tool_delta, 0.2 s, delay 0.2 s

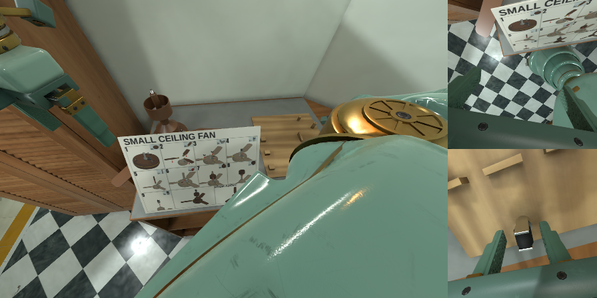R 476 543 413, 0 100 0, 1 0 100, 48. L -248 186 172, 0 100 0, 96 0 -29, 110. Base. Head -46 54. Camera 1394, 0 81 58, 100 0 0

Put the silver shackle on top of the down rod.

R500500499500500500460 L500500500
